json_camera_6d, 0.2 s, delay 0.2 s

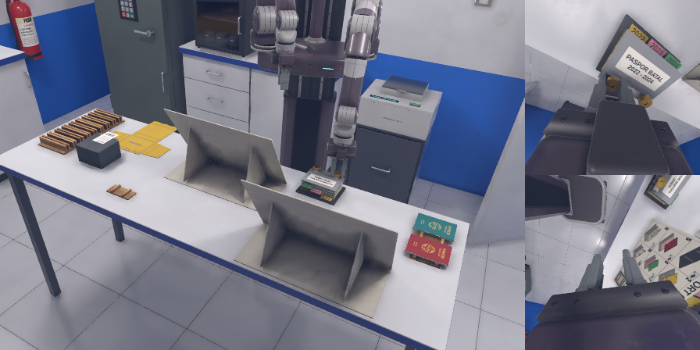R 75 -332 1555, -3 83 56, 14 56 -82, 36. L 270 -12 1528, -3 83 56, -99 -10 10, 25. Base. Camera 915, 3 -83 -56
{"right": {"position": [0.075, -0.332, 1.555], "rotation": [0.990, -0.054, 0.131, 0.139, 0.558, -0.818], "gripper": 0.036}, "left": {"position": [0.270, -0.012, 1.528], "rotation": [-0.138, 0.550, -0.824, -0.990, -0.103, 0.097], "gripper": 0.025}, "base": [0.000, 0.000, 0.000]}

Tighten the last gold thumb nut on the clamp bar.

{"right": {"position": [0.075, -0.332, 1.555], "rotation": [0.990, -0.055, 0.131, 0.139, 0.558, -0.818], "gripper": 0.036}, "left": {"position": [0.269, -0.012, 1.528], "rotation": [-0.802, 0.308, -0.511, -0.596, -0.465, 0.655], "gripper": 0.000}, "base": [0.000, 0.000, 0.000]}
